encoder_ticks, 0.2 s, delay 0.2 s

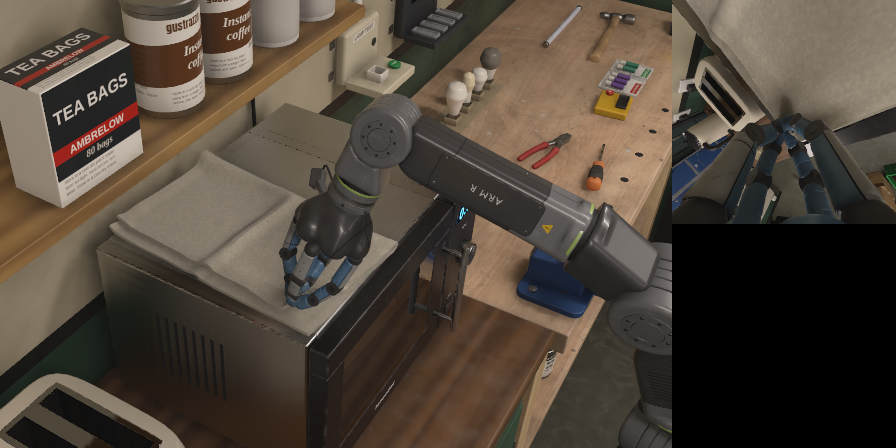R joints -22 18 -65 64 -148 -88 9, 521 -181 329, 41 0 -91, -66 70 -29, 0, tips 0 -6 148, 10 -2 149, -2 10 150, -7 1 150. Camera 702 626 1093, -21 -76 -62, -97 25 3
1801,2257,1307,2778,363,1052,2149,0,0,-6,148,10,-2,149,-2,10,150,-7,1,150

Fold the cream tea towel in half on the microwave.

1765,2242,1300,2795,342,1063,2167,0,0,12,138,-16,0,133,0,-17,133,19,0,134
